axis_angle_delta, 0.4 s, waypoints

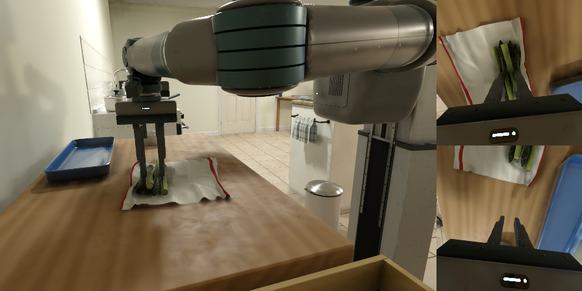R 671 -105 71, 0 -1 -100, 98 19 0, 28. L 635 144 28, -1 0 -100, 100 4 -1, 32. Base. Camera 539 742 235, -10 -96 -24, -99 11 -2

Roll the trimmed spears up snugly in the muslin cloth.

right position: 0.0 0.0 0.0; rotation: 0.22 0.05 -0.97 0.3
left position: 0.0 -0.1 0.0; rotation: 0.00 0.03 1.00 2.0; gripper: 2.8
